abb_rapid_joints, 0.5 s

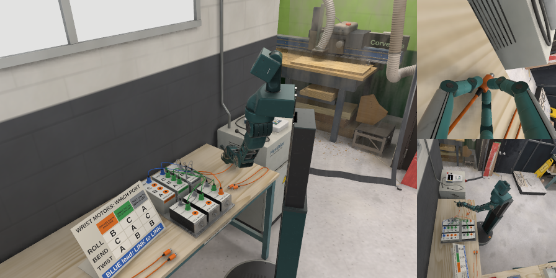R joints 63 26 52 8 -35 94, 272 -545 38, -30 -68 -67, -94 8 33, 14, tips 0 -17 152, 9 5 149, -16 9 152. Torso joints 783. Base. Camera -25 1326 1252, 22 -85 -48, -97 -24 -2
MoveAbsJ [63.1,25.8,52.4,7.8,-35.5,93.9], vmax, fine, tool0;
g_MoveTo 13.9;
Set_thumb [0.0,-17.3,152.0];
Set_index [8.8,5.1,148.7];
Set_middle [-15.9,9.2,151.6];
Set_torso [782.6];
Set_base [0.0,0.0,0.0];

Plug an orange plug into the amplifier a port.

MoveAbsJ [63.0,24.0,57.4,8.4,-37.0,94.8], vmax, fine, tool0;
g_MoveTo 0.3;
Set_thumb [0.0,-9.0,147.9];
Set_index [7.8,4.5,148.8];
Set_middle [-5.9,0.2,145.6];
Set_base [0.1,0.0,0.0];
